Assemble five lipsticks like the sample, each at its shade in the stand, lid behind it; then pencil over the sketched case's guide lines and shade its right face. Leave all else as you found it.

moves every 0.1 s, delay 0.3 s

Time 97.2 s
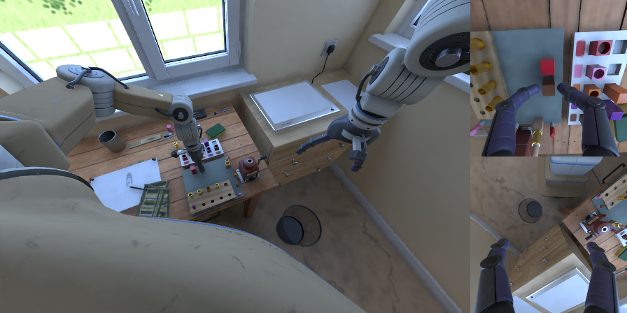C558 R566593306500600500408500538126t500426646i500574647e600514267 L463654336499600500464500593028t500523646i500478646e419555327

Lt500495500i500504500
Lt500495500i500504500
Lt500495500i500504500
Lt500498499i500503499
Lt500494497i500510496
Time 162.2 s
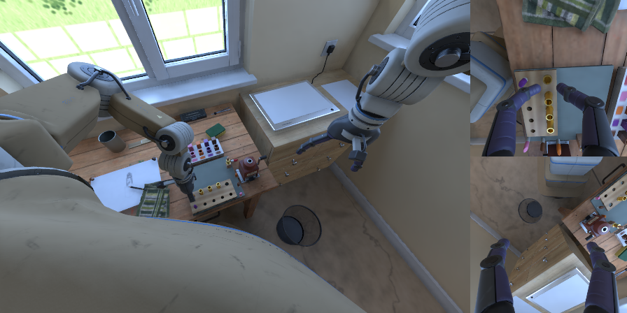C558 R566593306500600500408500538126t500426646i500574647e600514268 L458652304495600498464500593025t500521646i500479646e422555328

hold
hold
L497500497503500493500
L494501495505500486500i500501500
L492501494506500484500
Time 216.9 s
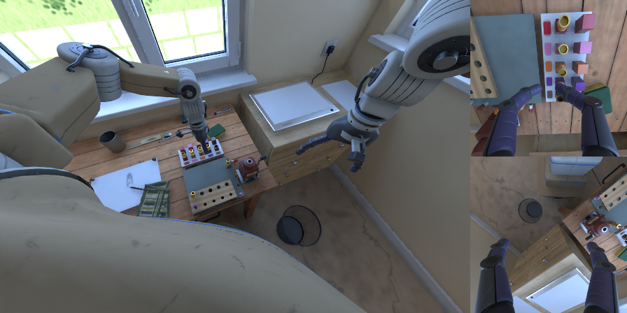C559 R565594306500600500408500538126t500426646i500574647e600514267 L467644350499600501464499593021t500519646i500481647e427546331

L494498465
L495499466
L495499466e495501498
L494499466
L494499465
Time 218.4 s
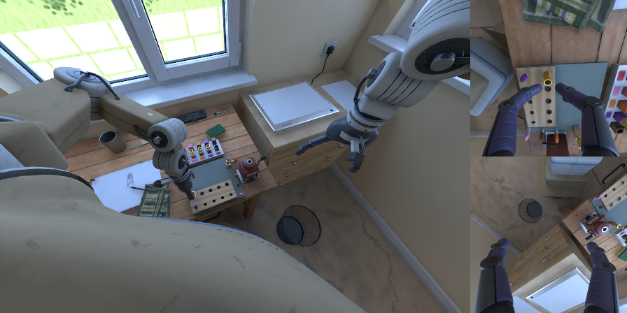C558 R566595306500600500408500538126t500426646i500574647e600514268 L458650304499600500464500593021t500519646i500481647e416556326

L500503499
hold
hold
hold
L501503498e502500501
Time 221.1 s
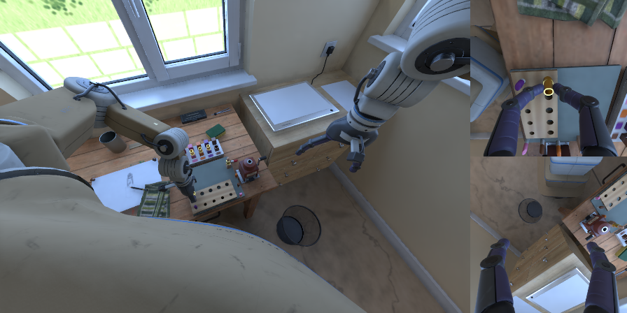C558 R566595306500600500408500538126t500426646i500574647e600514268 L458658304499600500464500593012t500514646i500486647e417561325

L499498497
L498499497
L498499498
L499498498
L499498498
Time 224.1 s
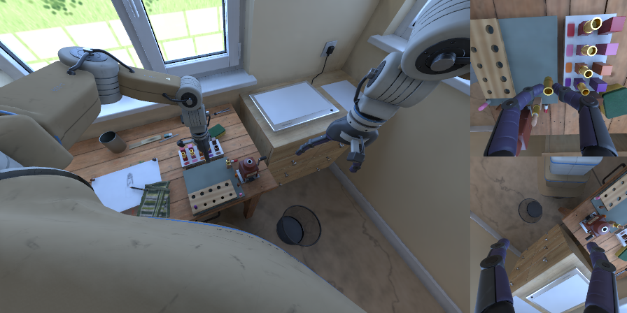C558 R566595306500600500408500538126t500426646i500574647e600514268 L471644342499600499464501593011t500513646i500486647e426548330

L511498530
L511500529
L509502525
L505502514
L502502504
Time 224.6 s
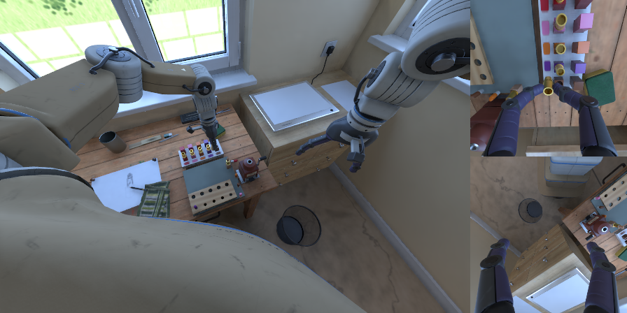C558 R565595306500600500408500538126t500426646i500574647e600514267 L476644357500600499464501593011t500513646i500486647e438548331

L499502498
L499502497
L499502498
L500502498
L500501498
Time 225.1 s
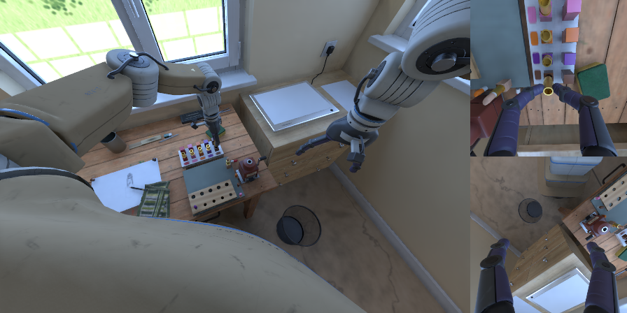C559 R565595306500600500408500538126t500426646i500574647e600514267 L479646364499600500464500593011t500513646i500486647e446550330

L499501499
hold
hold
hold
L499498497501500498500
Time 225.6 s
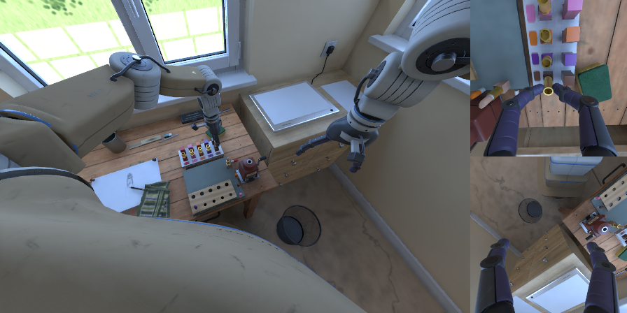C559 R565595306500600500408500538126t500426646i500574647e600514267 L479648365499600500464500593011t500513646i500486647e447551330

L499498497502500496500
L498499497502501495500
L497499497502501495500
L498498497502500494500
L499498497501499495500
L499499498501500497500
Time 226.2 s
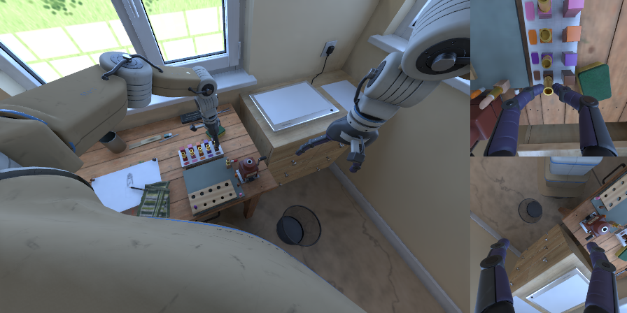C559 R565595306500600500408500538126t500426646i500574647e600514267 L479648364503600502464500593011t500513646i500486647e441551330

hold
hold
hold
hold
hold
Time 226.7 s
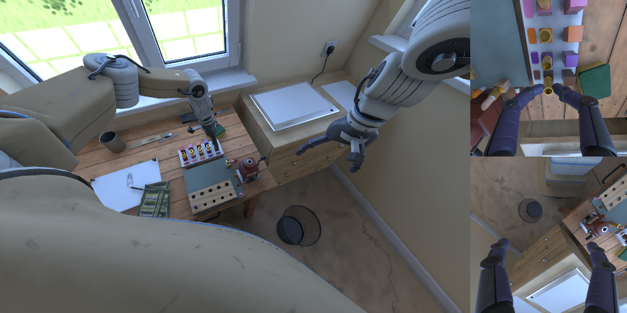C558 R566595306500600500408500538126t500426646i500574647e600514267 L478649364511599504465500594011t500513646i500486647e435551331

L500499498
L500500498
L500501499
L500501499
hold
L500500498
L500500498
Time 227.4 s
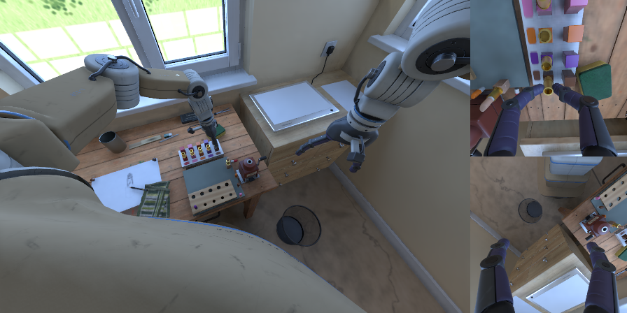C559 R565595306500600500408500538126t500426646i500574647e600514267 L478649364511599504465500594011t500513646i500486647e435552330

L500500498
hold
hold
Lt500494498i500510496
Lt500490496i500516493
Lt500487494i500521491
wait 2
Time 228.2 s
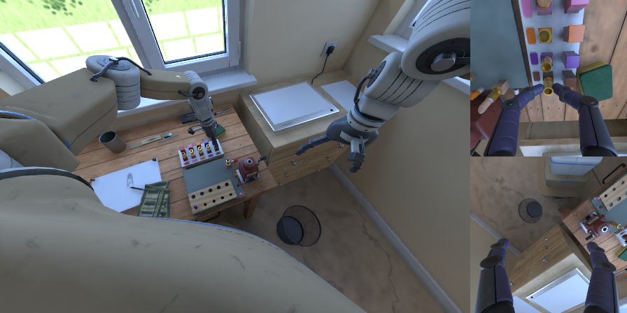C558 R565595306500600500408500538126t500426646i500574647e600514267 L478650364511599504465500594011t500513646i500486647e435552330

L500499498t500487495
L501500498
L501501498
L500502498
L500502498
L500502498
L499502498
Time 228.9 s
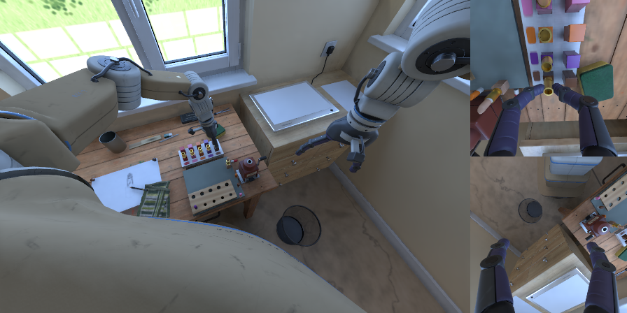C558 R565595306500600500408500538126t500426646i500574647e600514268 L478651364511599504465500594009t500513646i500487646e435552330

L499503498
L499503498
L499504498
L499504498
L499504498
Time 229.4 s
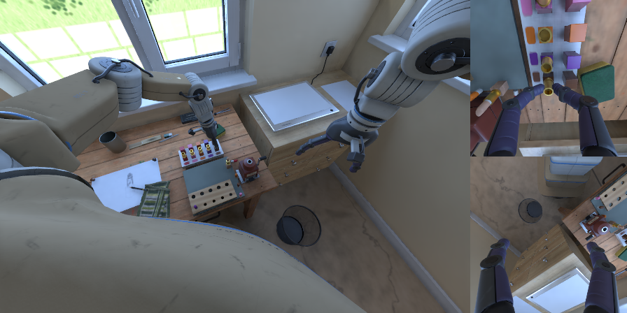C558 R566595306500600500408500538126t500426646i500574647e600514268 L478652364511599504465500594009t500513646i500487646e436553330

hold
L500498498
hold
hold
hold
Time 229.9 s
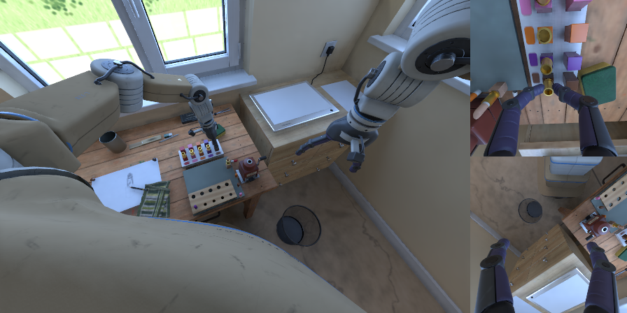C557 R563592307500600500408500539126t500426646i500574647e597512269 L476650366511599504466500594009t500513646i500487646e433551332

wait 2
Lt500491496i500514494
Lt500497499i500504499
Lt500501500i500499500
Lt500503500i500497500
Lt500504500i500496500
hold
Lt500502500
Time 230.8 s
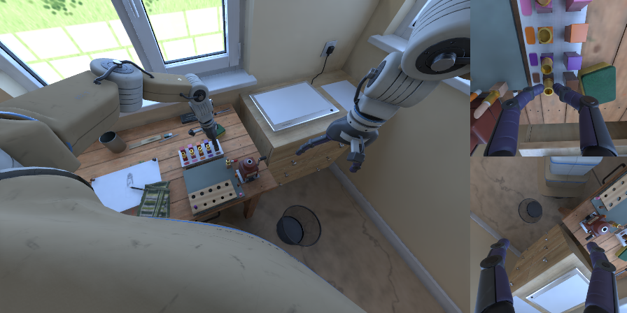C558 R565595306500600500408500538126t500426646i500574647e600514268 L478652364511599504465500594012t500514646i500486647e436554330

hold
Lt500501500i500499500
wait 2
L500489498
L500479498
L500476496
L501479492
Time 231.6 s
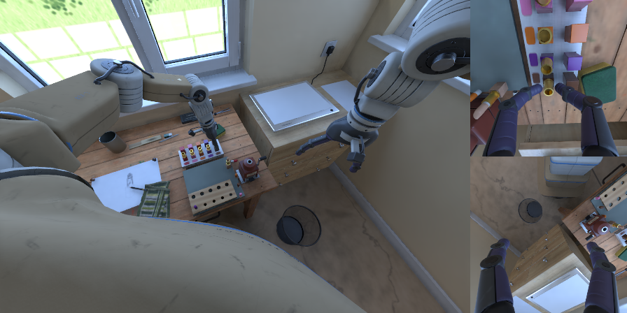C559 R565595306500600500408500538126t500426646i500574647e600514267 L478653364511599504465500594020t500519646i500482647e436554330

L502483481499498501500
L503486472499496501500
L503492466499494501500
L504496463498493502500
L506498463498492502500
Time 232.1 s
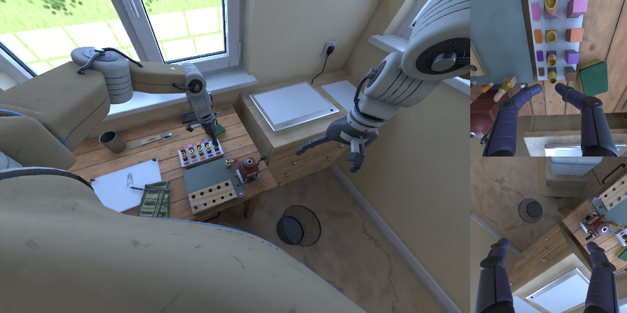C559 R565595306500600500408500538126t500426646i500574647e600514267 L478643362511599505464500593021t500519646i500482647e431548331

L507499464498492502500
L509500465498493502500
L512499467498493502500e515503501
L516499469498493502500e522497502
L520500469499492502500i500501500e528496502
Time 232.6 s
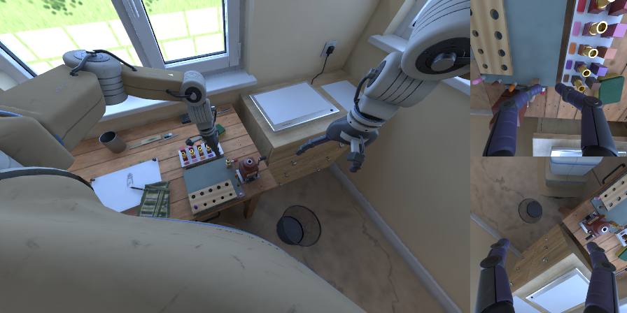C558 R566595306500600500408500538126t500426646i500574647e600514268 L481641342507600504451500587021t500519646i500482647e428549330

L522500470499492502500e532495501
L523500470498493502500
L523499471498493501500e534498497
L523500471499492501500e535495496
L523499472499493502500
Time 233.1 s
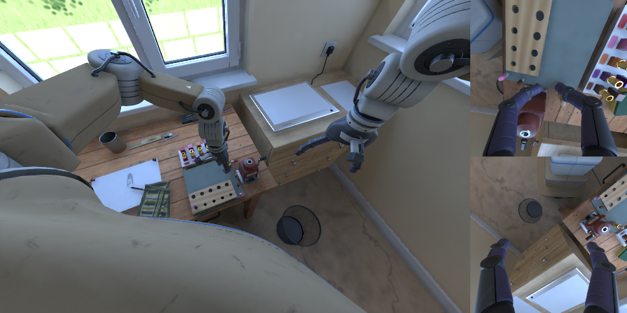C558 R559596307500600500407500536126t500426646i500574647e595516269 L482643327504600503439500579020t500519646i500482647e434550330

L523500472499493502500e535499491
L521504473e532498490
L519508476
L512513485
L504517494
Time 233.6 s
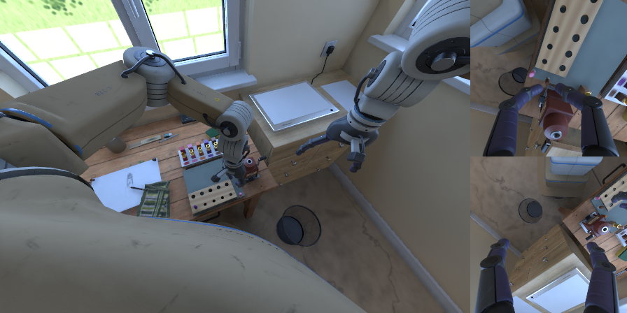C558 R565594306500600500408500538126t500426646i500574647e600514268 L502642310500600500429500571020t500519646i500482647e459548328

L499514498
L499509499
L499507499
L499506499
hold
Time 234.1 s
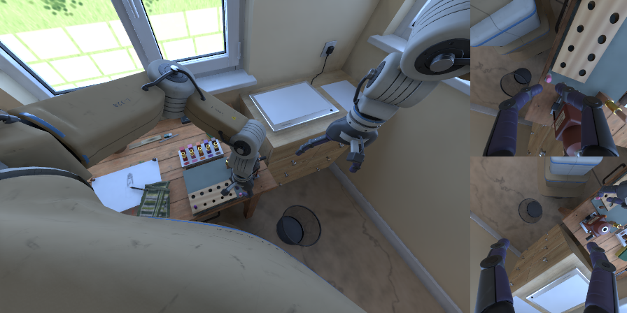C558 R561598306500600500407500537126t500426646i500574647e596517269 L503652303500600500427500569020t500519646i500482647e462555323

L500500499
hold
hold
hold
hold
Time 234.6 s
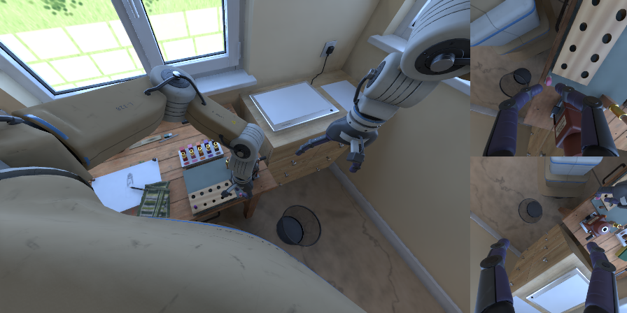C558 R561598306500600500407500537126t500426646i500574647e596517269 L503655303500600500428500569020t500519646i500482647e462557322

L499499500
L498499500
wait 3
L500502499
L500506499
L499508499
L499508499
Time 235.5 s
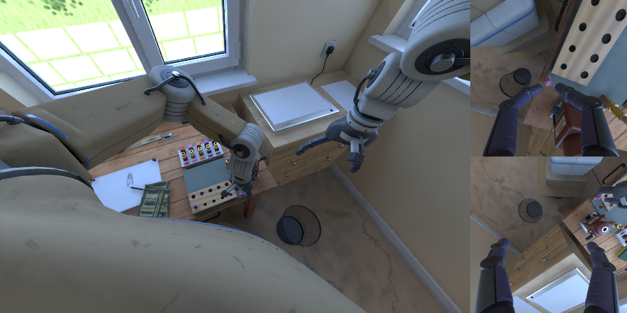C558 R561598306500600500407500537126t500426646i500574647e596517268 L503656303500600500428500569020t500519646i500482647e462558322

L500508499
L500508499
L500507500
L500506500
L500503499
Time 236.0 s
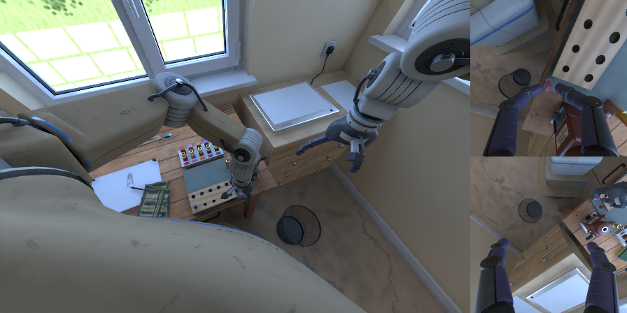C558 R561598306500600500407500537126t500426646i500574647e596517269 L503661303500600500428500569020t500519646i500482647e462561321

hold
L499499499
hold
Lt500495500i500505500
hold
L499498499t500495500i500505500
Lt500495500i500505500
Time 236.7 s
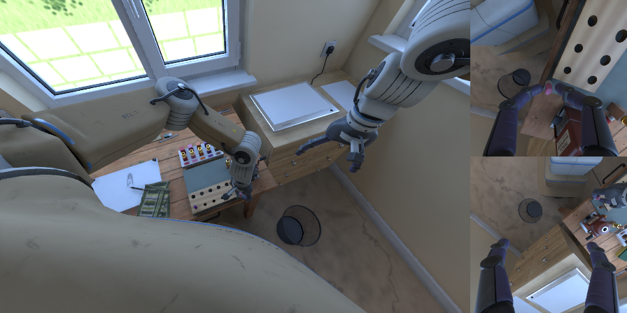C558 R561598306500600500407500537126t500426646i500574647e596517269 L503663303500600500428500569020t500519646i500482647e462563320

Lt500495500i500505500
Lt500498499i500503499
Lt500496497i500508496
Lt500495497i500509495
Lt500494498i500510496
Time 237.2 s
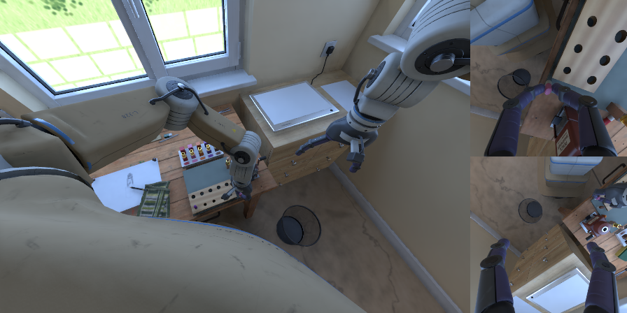C558 R561598306500600500407500537126t500426646i500574647e596517269 L503663303500600500428500569009t500513646i500487647e462563320

Li500509497
hold
Lt500494498
hold
L500497499
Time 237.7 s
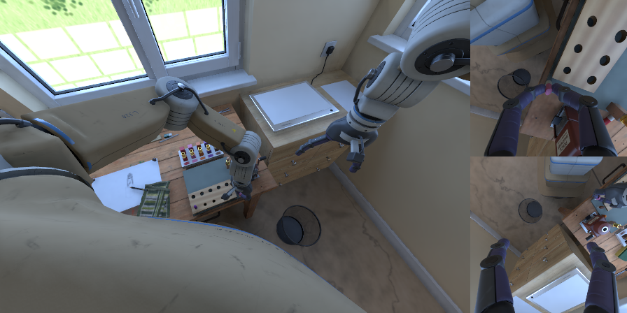C558 R561598306500600500407500537126t500426646i500574647e596517269 L503663303500600500428500569007t500512646i500489646e462563320

L500489499
L499481498
L499477498
L499477499e500483506
L496478502
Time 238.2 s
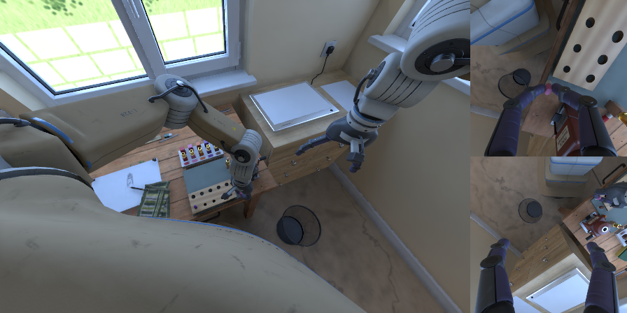C558 R561598306500600500407500537126t500426646i500574647e596517268 L503660303500600500428500569007t500512646i500488647e462562321

L492479505
L483482510499503500500
L474487514499506500500
L470491518500507500500
L469494519500507501500
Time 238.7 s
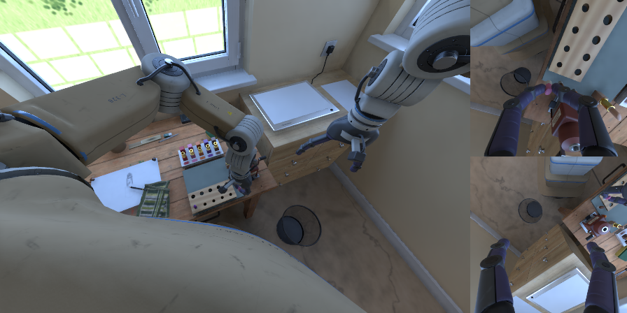C557 R562592307500600500408500539126t500426646i500574647e596512268 L502643307500600500430500571007t500512646i500488647e462547327

L471494519500507501500
L471494518500507500500
L471494518500507500500e470489504
L472495519500507501500
L472497520500507501500
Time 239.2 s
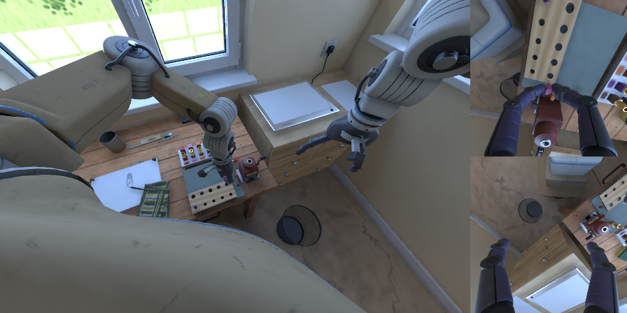C558 R565594306500600500408500538126t500426646i500574647e600514268 L490641316500600500439500579007t500512646i500488647e449545331

L473499521500507500500
L472499522500507500500
L472498522501507500500
L472497521501506500500
L472497520500506501500
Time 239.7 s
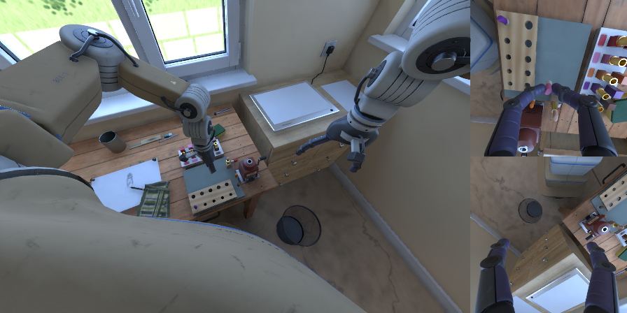C558 R565594306500600500408500538126t500426646i500574647e600514268 L474641327500600499450501587007t500512646i500488647e432541332

L473496521500507501500e482493496
L475496523501507500500
L478497526501504500500
L481499527500502501500
L485503525
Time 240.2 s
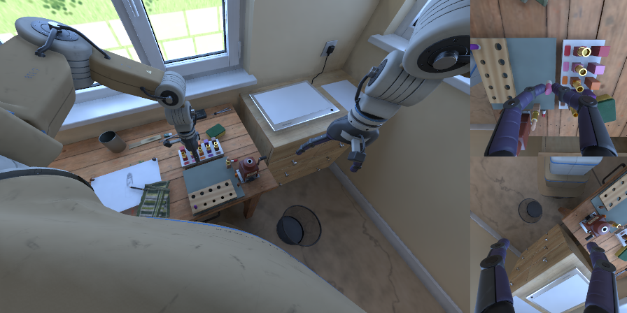C558 R566594306500600500408500538126t500426646i500574647e600514267 L460639340500600500461500592007t500512646i500488647e419537330

L489506521
L494505512501500500500
L498502503
L500500499
hold
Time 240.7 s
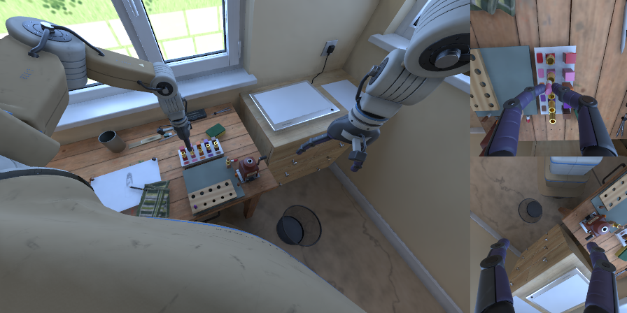C558 R566594306500600500408500538126t500426646i500574647e600514267 L451641353499600499464501593007t500512646i500489647e416537329

L501500499
L501501498
L500500498
hold
hold
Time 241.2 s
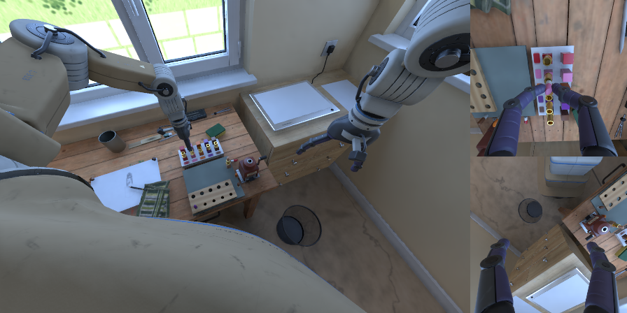C558 R566593306500600500408500538126t500426646i500574647e600514267 L451642354500600500464500593007t500512646i500489647e416538329

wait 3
L501498498
hold
L501498499
L501498499
hold
hold
L500499498499500499500
L500499498499500498500
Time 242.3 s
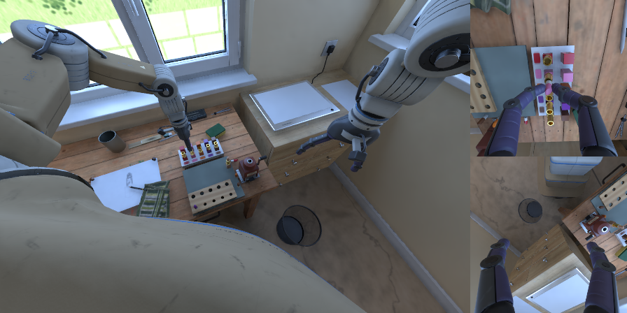C558 R566594306500600500408500538126t500426646i500574647e600514267 L451642353500600500464500593007t500512646i500489647e416538329

L499499498499500498500
hold
L500500499500500499500
L501501499
L501501499
L501501499
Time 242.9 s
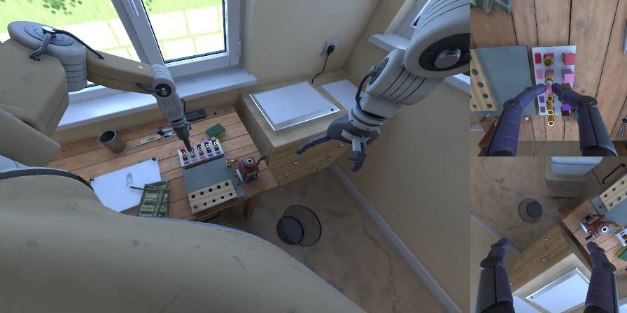C558 R566593306500600500408500538126t500426646i500574647e600514267 L451643353502600498464502593007t500512646i500489647e415538329

L501501498
L500501498
L500501498
L500501499
hold
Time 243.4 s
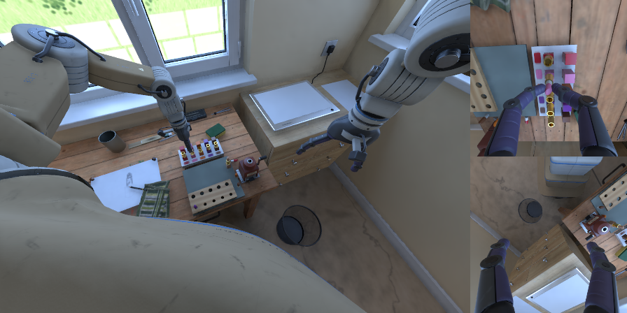C558 R566594306500600500408500538126t500426646i500574647e600514267 L451644353503600498464502593007t500512646i500489647e415539329

hold
hold
Lt500491496i500513494
Lt500489495i500516493
L500499499i500517493
L500500499
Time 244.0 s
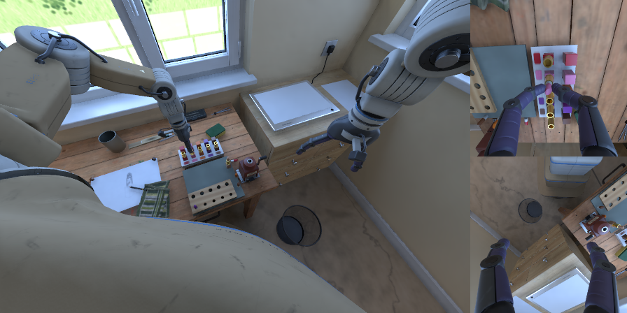C558 R566594306500600500408500538126t500426646i500574647e600514267 L451645353503600498464502593007t500512646i500489647e415540329

L500501498
L500501498
hold
L501500499
L501501498
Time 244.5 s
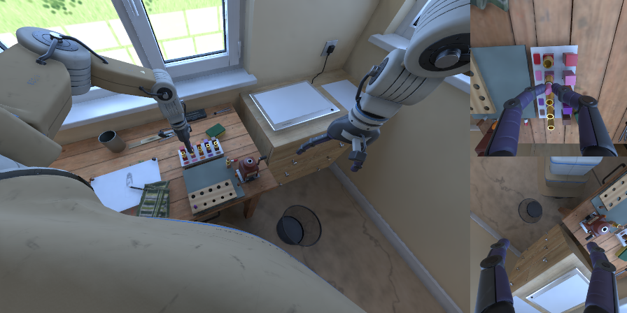C558 R566594306500600500408500538126t500426646i500574647e600514267 L451646353503600498464502593006t500512646i500489647e415540329

L500501498
L500502498
L500503498
L500498499
L500498498
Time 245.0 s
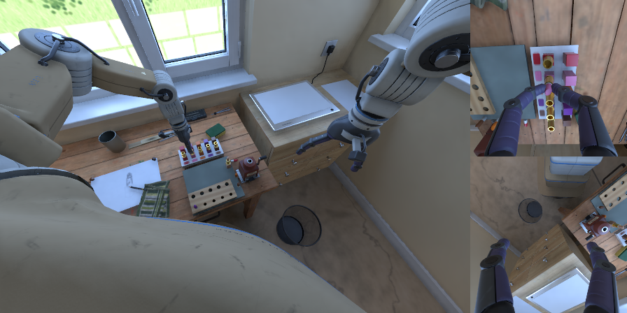C558 R566594306500600500408500538126t500426646i500574647e600514267 L451647353503600499464502593006t500512646i500489647e415541329

hold
hold
hold
hold
hold
hold
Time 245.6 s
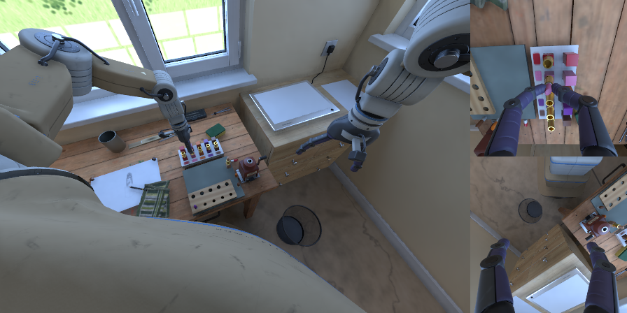C558 R566594306500600500408500538126t500426646i500574647e600514267 L451647353503600498464502593006t500512646i500489647e415541329

L500498499
L500497499
hold
L501497498
L501497498
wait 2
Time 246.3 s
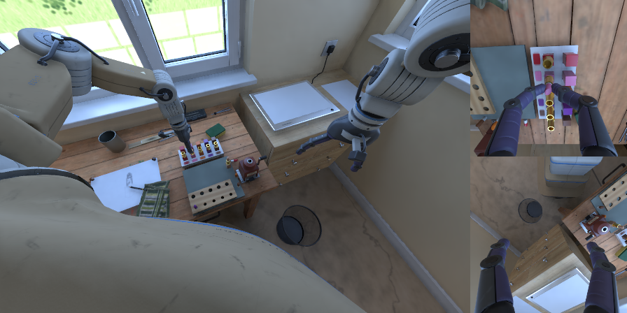C558 R566594306500600500408500538126t500426646i500574647e600514267 L451646353503600498464502593006t500512646i500489647e415541329

L500498499t500487495i500520491
L500499499t500485493i500523488
L500500499t500484493i500524488
Li500524487
L500500499
L500500499
L500501498
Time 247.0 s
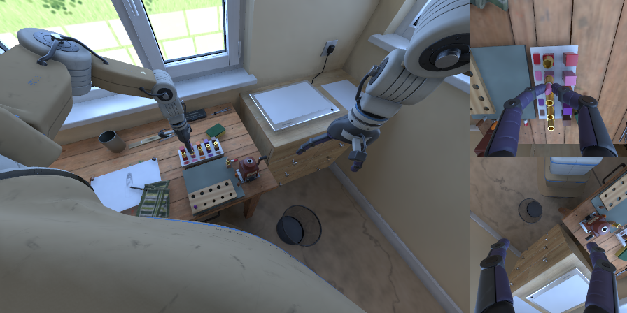C558 R566594306500600500408500538126t500426646i500574647e600514267 L451646353503600498464502593006t500512646i500489647e415541329

hold
L500501499
L500502499
L500503498
L500503498
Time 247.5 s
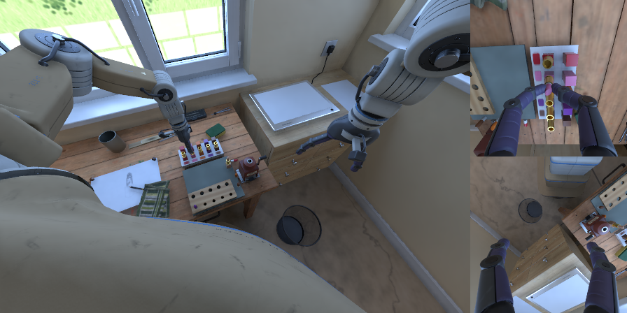C558 R566594306500600500408500538126t500426646i500574647e600514268 L451647354503600499464502593005t500511646i500489646e415541329

L500504498
L500505498
hold
L500498499
L500498498
L500500498
hold
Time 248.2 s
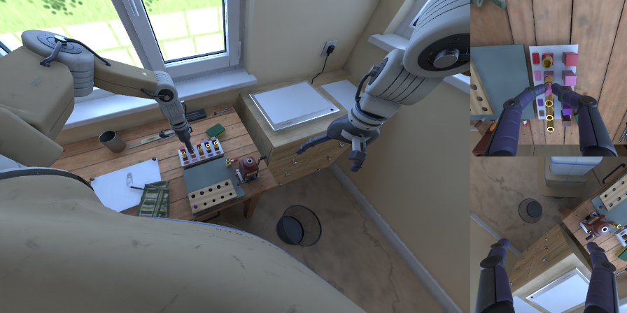C557 R563591308500600500408500539126t500426646i500574647e596512269 L448645356503600499465502594005t500511646i500489646e413539332

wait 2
L500500498t500488495i500518492
Lt500496499i500506498
Lt500501500i500499500
Lt500503500i500497500
Lt500505500i500495500
L500499498t500506500i500494500
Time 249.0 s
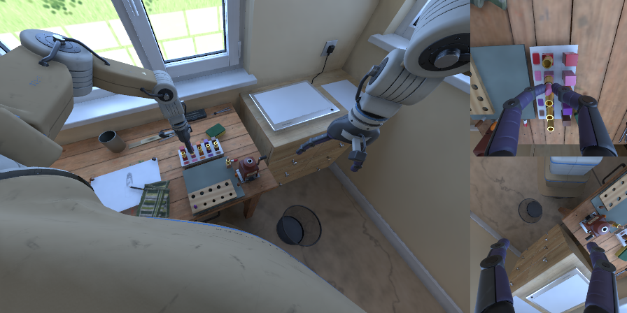C558 R566594306500600500408500538126t500426646i500574647e600514267 L451647354503600499464502593006t500512646i500489646e415541329

hold
Lt500502500
Li500499500
hold
hold
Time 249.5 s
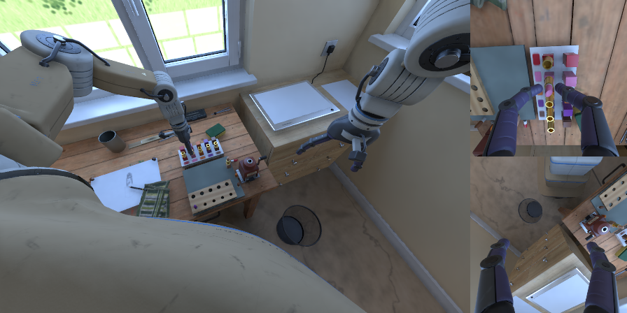C558 R566593306500600500408500538126t500426646i500574647e600514267 L451647353503600498464502593020t500519646i500482646e415542329

L500488498
L501479498
L501476497
L503477496
L508479491500499501500
L515483486500497501500
L522490480499495500500
